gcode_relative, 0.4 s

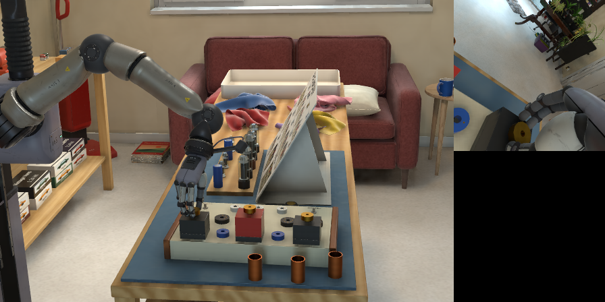R 536 -300 113, 0 -2 -100, -33 -94 2, 26, tips 12 19 104, 19 58 105, 5 57 105, -8 36 46. Base. Camera 800 -1706 718, -13 94 -31, 99 12 -3

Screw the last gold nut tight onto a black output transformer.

G91 G1 X-0.8 Y-0.3 Z0.7 A0.1 B0.4 C45.9 S34.0
M100 (thumb) 0.1 -2.3 -0.2
M100 (index) 0.0 1.4 -0.1
M100 (middle) 0.0 1.7 0.0
M100 (ring) 0.0 -1.4 6.1
